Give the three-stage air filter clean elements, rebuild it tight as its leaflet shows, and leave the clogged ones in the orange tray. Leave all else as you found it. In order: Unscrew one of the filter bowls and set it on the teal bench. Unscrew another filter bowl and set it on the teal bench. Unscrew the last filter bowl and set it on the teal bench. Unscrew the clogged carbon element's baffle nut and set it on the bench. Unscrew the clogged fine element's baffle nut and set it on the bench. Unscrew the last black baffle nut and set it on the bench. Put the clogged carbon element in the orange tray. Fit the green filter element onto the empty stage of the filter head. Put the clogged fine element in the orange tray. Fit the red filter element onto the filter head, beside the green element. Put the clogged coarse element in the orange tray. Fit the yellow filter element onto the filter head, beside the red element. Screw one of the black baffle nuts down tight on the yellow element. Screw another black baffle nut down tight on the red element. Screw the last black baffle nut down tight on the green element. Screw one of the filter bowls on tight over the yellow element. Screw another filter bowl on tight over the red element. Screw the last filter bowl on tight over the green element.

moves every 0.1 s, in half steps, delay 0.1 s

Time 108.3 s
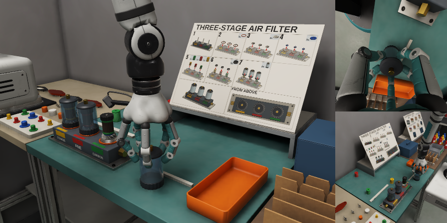C519 R482578400500600500597500525053t500467645i532490646m520528646r479528646l467489646e448420390

Rt500497500
R498492500t500499500i501499500m501501500r499501500l499500500
R498460500t500496500i504498500m503504500r498503500l496499500
R496428501500504500500t500492501i507497500m505506500r496506500l493498500
R482422514500526500500t500489501i511496500m507508500r494509500l489496500
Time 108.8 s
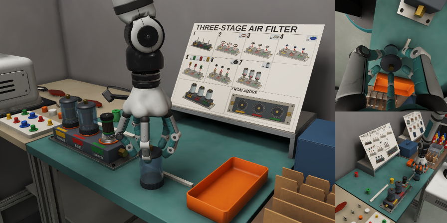C519 R482572400500600500597500524061t500462646i536489646m522531646r477531646l464488646e445418389

R467436533500550500500t500491500i509497500m506507500
R453452550500564500500t500494500r497505500
R442464560500568500500
R439470564502570500500
R437476565501570502500
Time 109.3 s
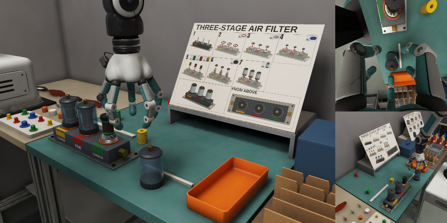C519 R471558412501600499596499473082t500451646i546485646m529539646r472539647l454485646e425408388

R437480565501570502500
R439482565502568500500
R437482565502568500500
R437484565501568502500
R437488565501570502500
